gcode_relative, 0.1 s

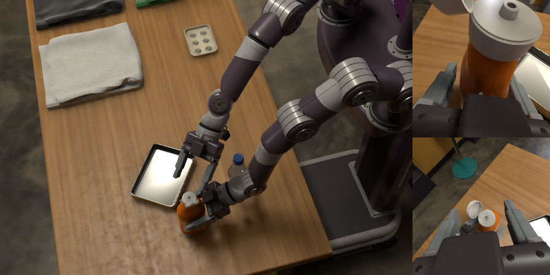R 615 201 279, 53 53 -66, 71 -70 0, 70. L 637 208 91, 87 -2 -50, -2 -100 0, 75. Camera 689 950 1668, -9 -53 -85, -97 25 -5

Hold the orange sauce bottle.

T2 G91 G1 X0.0 Y0.0 Z0.0 A0.0 B0.0 C0.0 S72.0
